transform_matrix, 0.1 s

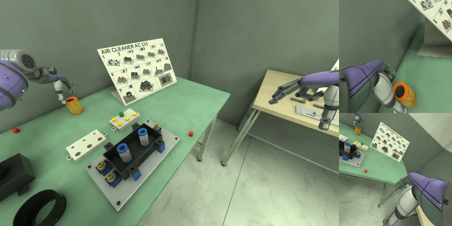R 438 -350 1052, 0 0 -100, 90 43 -1, 96, tips 15 -12 123, 23 106 124, 6 106 125, -10 41 66. L 675 488 946, 0 0 -100, -98 -22 0, 85, tips 15 3 125, 24 -96 125, 6 -97 126, -10 -40 66. Base. Head 0 41. Camera 186 0 1267, 75 0 -66, 0 -100 0
right matrix: -0.433 0.901 -0.005 0.438 0.901 0.433 -0.002 -0.350 0.000 -0.005 -1.000 1.052; gripper: 0.096; thumb: 0.015 -0.012 0.123; index: 0.023 0.106 0.124; middle: 0.006 0.106 0.125; ring: -0.010 0.041 0.066
left matrix: 0.217 -0.976 -0.004 0.675 -0.976 -0.217 0.002 0.488 -0.002 0.003 -1.000 0.946; gripper: 0.085; thumb: 0.015 0.003 0.125; index: 0.024 -0.096 0.125; middle: 0.006 -0.097 0.126; ring: -0.010 -0.040 0.066
base: 0.000 0.000 0.000
head: 0.002 0.720

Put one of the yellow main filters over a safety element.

right matrix: -0.432 0.902 -0.006 0.438 0.902 0.432 -0.001 -0.349 0.001 -0.006 -1.000 1.052; index: 0.023 0.106 0.125
left matrix: 0.216 -0.976 -0.004 0.676 -0.976 -0.216 0.001 0.488 -0.002 0.004 -1.000 0.928; index: 0.024 -0.097 0.125; middle: 0.006 -0.096 0.126
